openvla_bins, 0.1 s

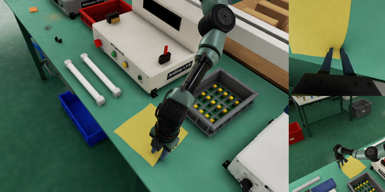R 46 194 737, -10 62 78, 72 58 -37, 25. Camera 696, 5 -66 -75

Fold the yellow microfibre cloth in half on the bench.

127 126 127 128 128 128 80
